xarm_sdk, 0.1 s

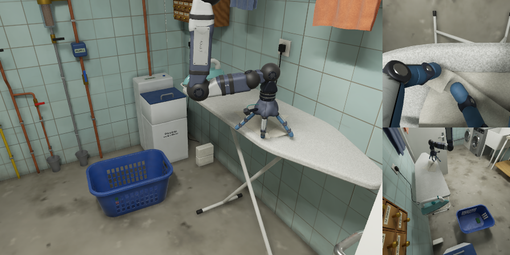R 179 -142 901, 0 0 -100, 83 55 0, 21, tips 0 -19 146, 108 0 135, 0 18 146, -106 0 135. Base. Camera -662 -754 1466, 54 70 -47, 79 -62 -2
arm.set_servo_cartesian([179.3, -142.3, 901.3, -179.9, 0.0, 123.6])
arm.set_gripper_position(121)
arm.move_thumb(0.0, -19.4, 146.5)
arm.move_index(108.2, -0.2, 134.8)
arm.move_middle(0.4, 17.8, 145.9)
arm.move_ring(-106.5, -0.4, 135.4)
base.move(0.0, 0.0, 0.0)

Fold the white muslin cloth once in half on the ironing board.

arm.set_servo_cartesian([179.4, -142.4, 903.3, -180.0, 0.5, 123.6])
arm.set_gripper_position(168)
arm.move_thumb(0.0, -23.3, 146.7)
arm.move_index(115.2, -0.2, 128.7)
arm.move_middle(0.4, 23.8, 146.5)
arm.move_ring(-114.5, -0.4, 129.4)
base.move(0.0, 0.2, 0.0)
